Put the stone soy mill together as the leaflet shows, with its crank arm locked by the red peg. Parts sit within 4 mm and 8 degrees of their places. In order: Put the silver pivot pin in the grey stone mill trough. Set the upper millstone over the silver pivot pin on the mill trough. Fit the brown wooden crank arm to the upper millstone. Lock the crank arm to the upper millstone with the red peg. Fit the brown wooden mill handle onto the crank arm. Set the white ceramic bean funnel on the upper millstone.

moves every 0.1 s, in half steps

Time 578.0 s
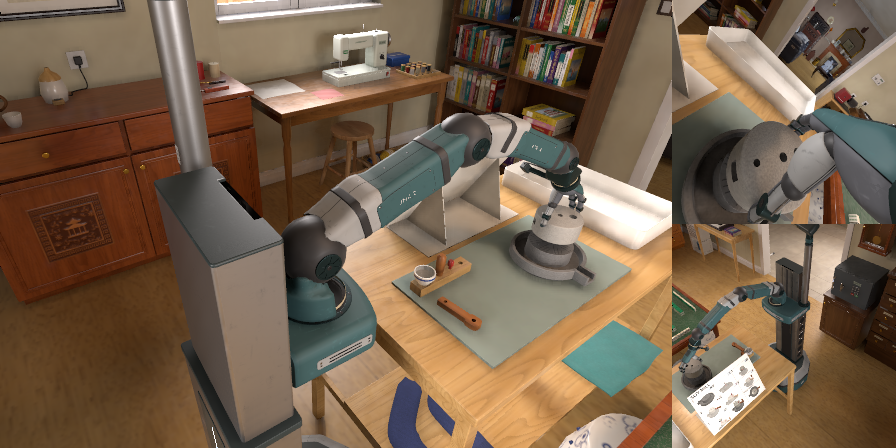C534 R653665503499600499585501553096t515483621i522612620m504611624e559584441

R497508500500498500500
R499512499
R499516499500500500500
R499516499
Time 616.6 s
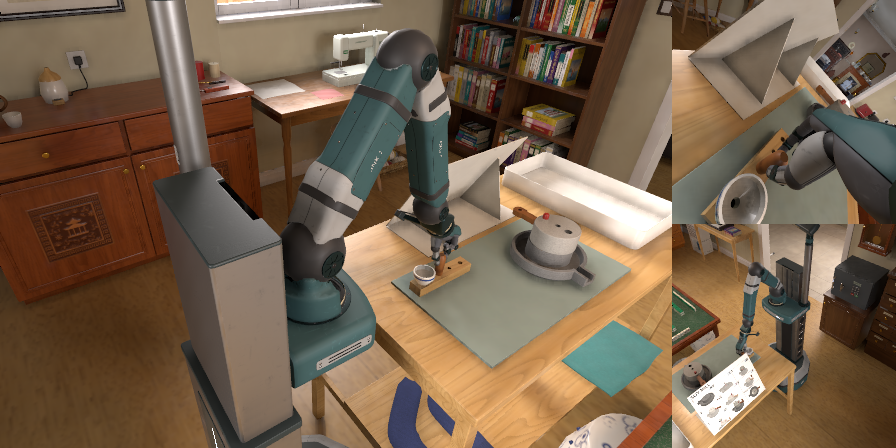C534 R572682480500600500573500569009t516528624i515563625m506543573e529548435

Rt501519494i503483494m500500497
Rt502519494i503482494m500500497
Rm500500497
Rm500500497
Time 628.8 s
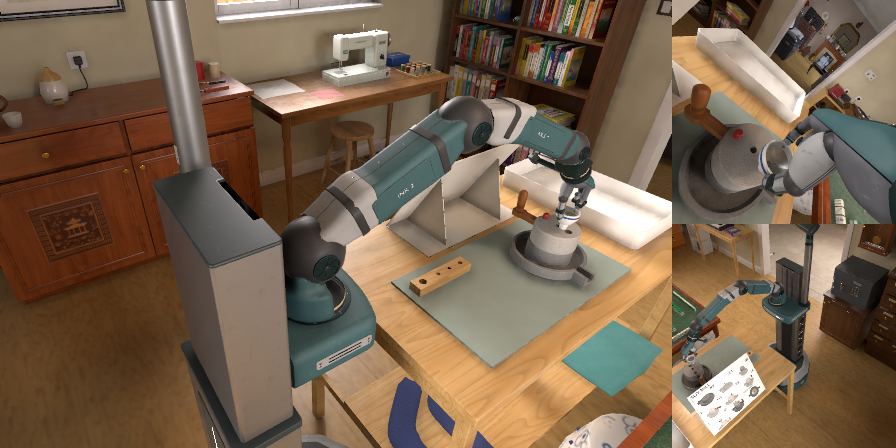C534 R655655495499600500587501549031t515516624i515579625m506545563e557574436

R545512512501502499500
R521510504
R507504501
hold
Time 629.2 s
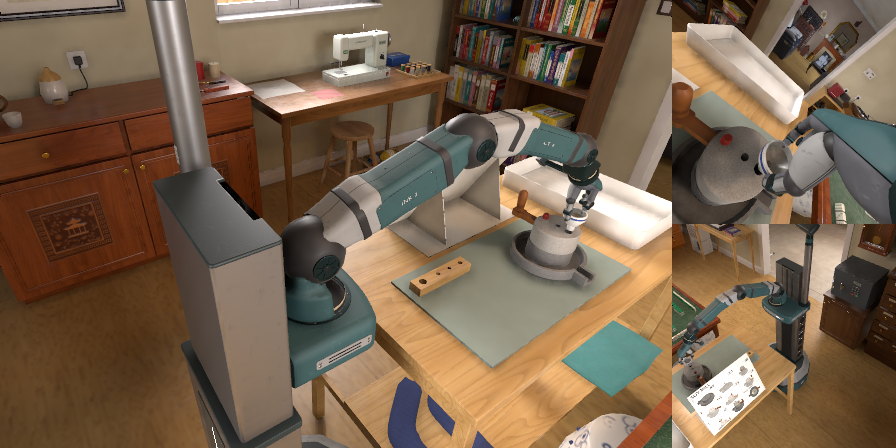C534 R659657496499600500588501548031t515516624i515579625m506545563e561583437

hold
hold
R499500499
R496504499500500497500
R496506499
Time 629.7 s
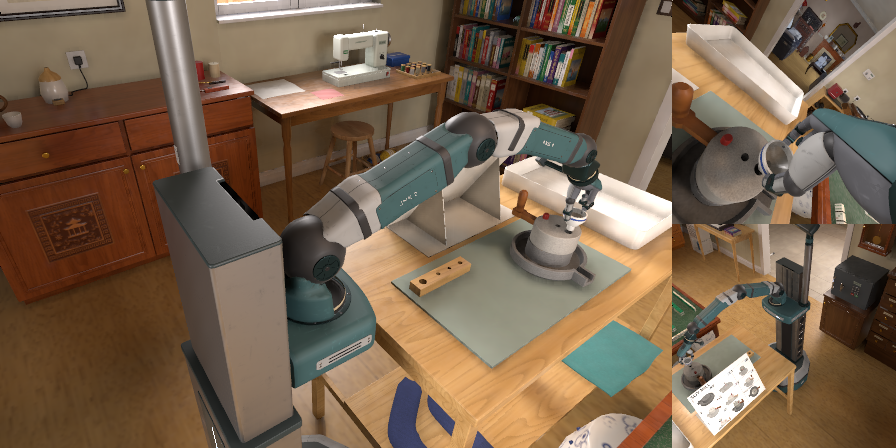C534 R658657496500600500587500548031t515516624i515579625m506545563e560582437

R497510500
R500512500500500500500
R500514500
R499512499
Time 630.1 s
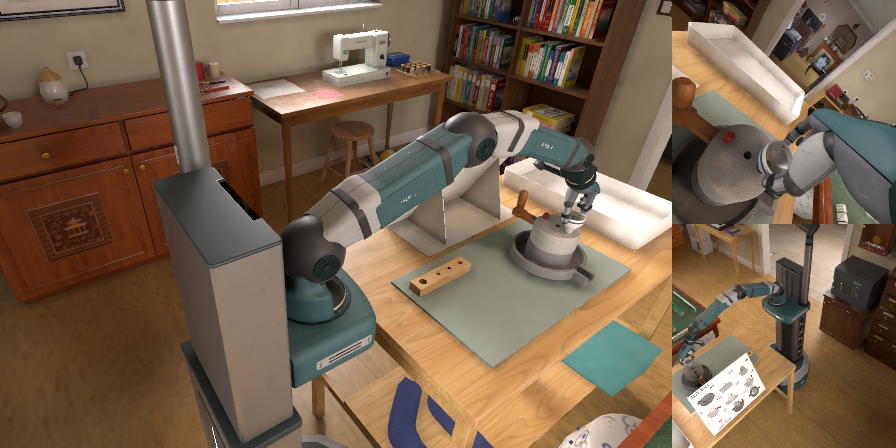C534 R658659496501600500587499549031t515516624i515579625m506545563e560582437

R497510500
R499510501
R499512501
R500512500
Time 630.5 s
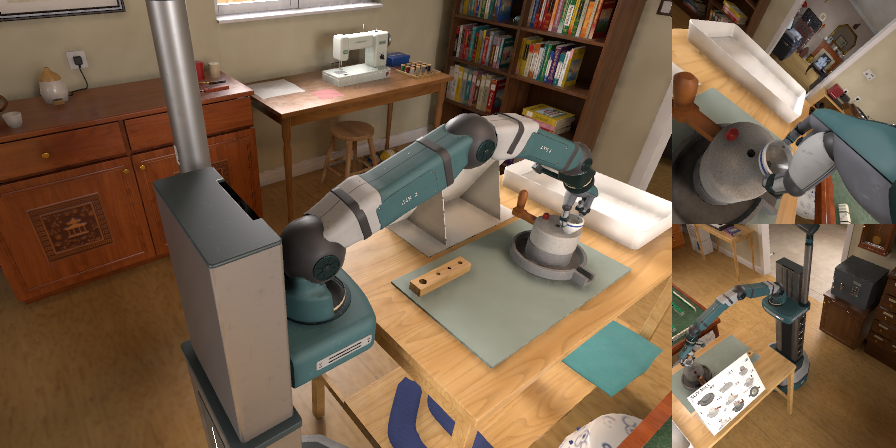C534 R658661496501600500587499549031t515516624i515579625m506545563e561583437

R499508499
hold
hold
Rt500516497i502485498
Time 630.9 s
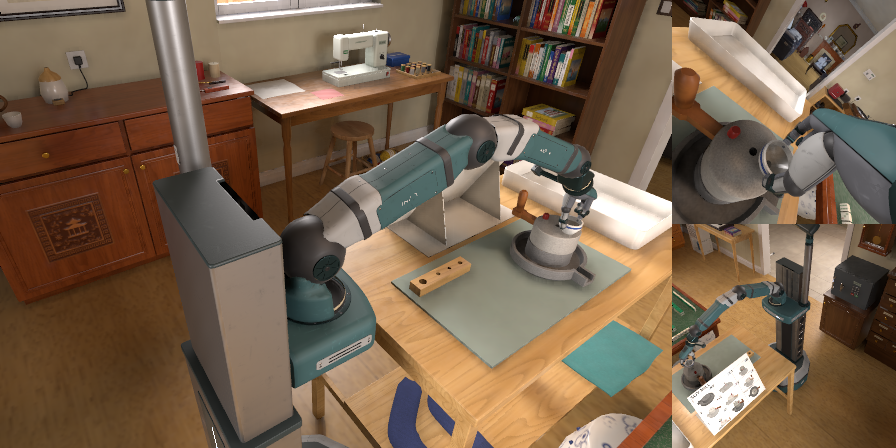C534 R658663496501600500587499549031t515516624i515579625m506545563e561583437

R500498500t500508499i501493499
R500496500t500499500i499500500
R500488500t500497500i499502500
R499478499t501496500i500504500
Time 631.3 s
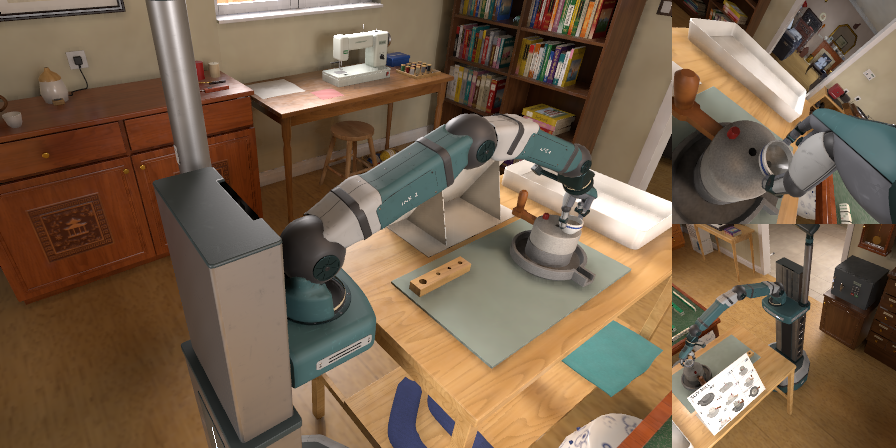C534 R658662496501600500587499549034t515514624i514581625m506545563e560583437

R489464494t501490500i501510500m500499503
R476452487t500491500i500508500m500499507
R458438474i500504500m500498507
R444430465499500501500m500500506
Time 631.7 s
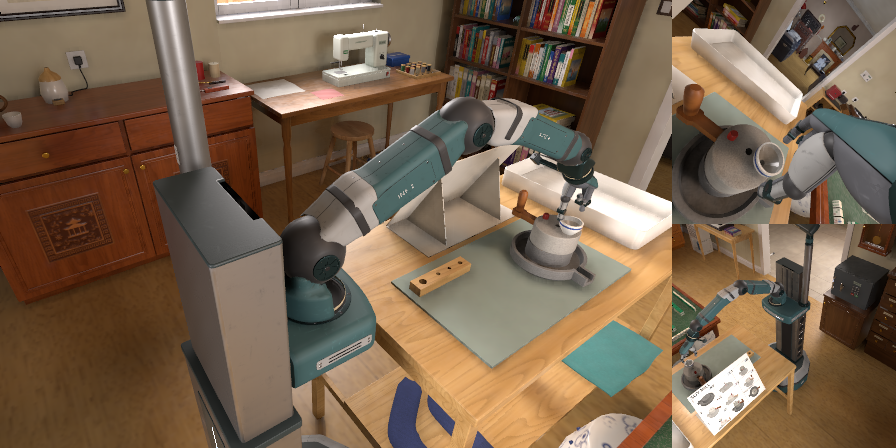C534 R654654494501600501587499549046t515505624i515589625m506543568e556572435

R435432462m500500505
R437444464m500501503
R451464473
R466484480m500500501
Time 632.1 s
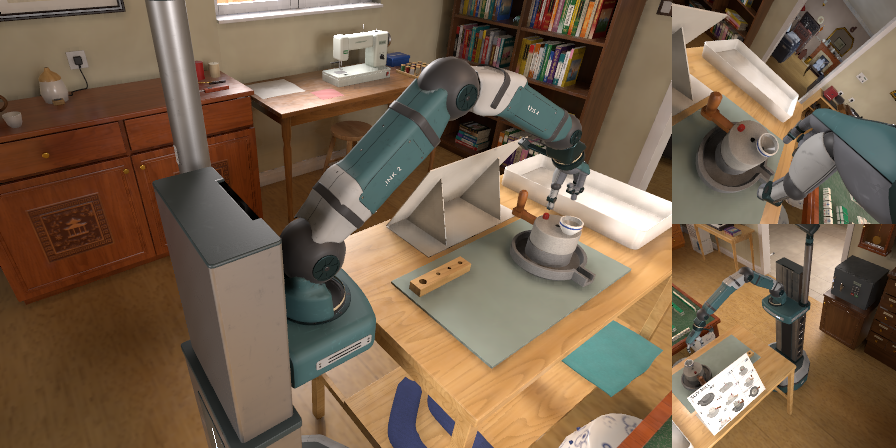C534 R642641487501600500587499549047t515504624i515589625m506543574e545556429

R483498488
hold
R500500500
hold
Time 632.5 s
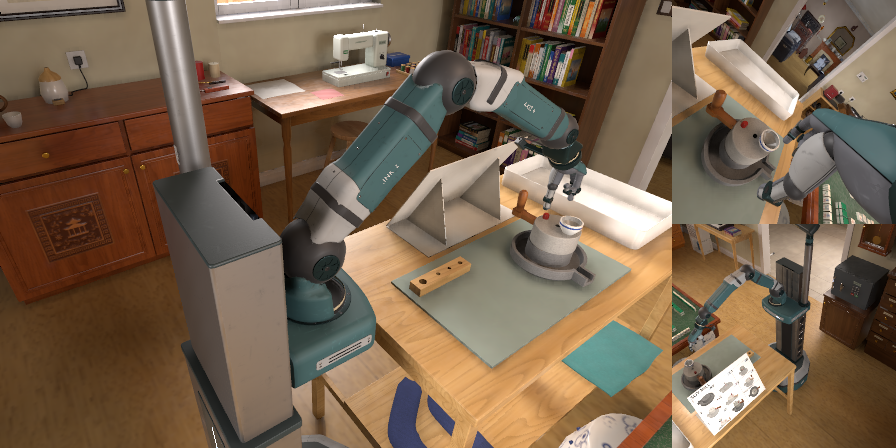C534 R639640485500600500587500549047t515504624i515589625m506543574e544554428

hold
hold
hold
hold
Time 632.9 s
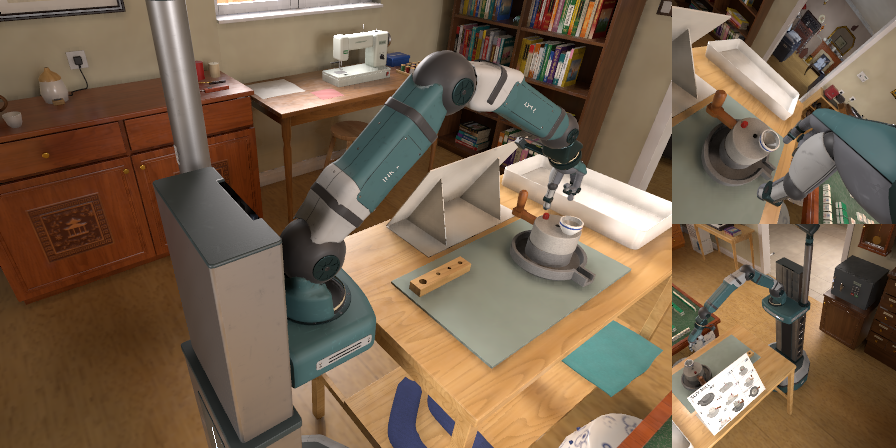C534 R639640485500600500587500549047t515504624i515589625m506543574e544554428

hold
hold
hold
hold
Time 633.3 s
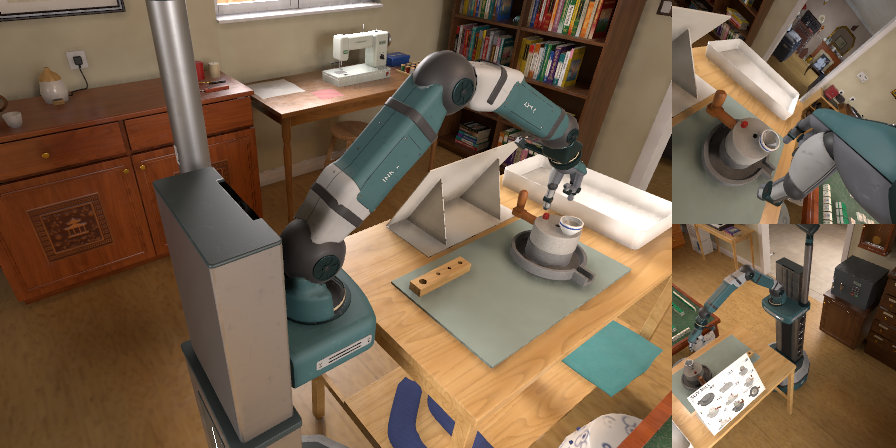C534 R639640485500600500587500549047t515504624i515589625m506543574e544554428

done
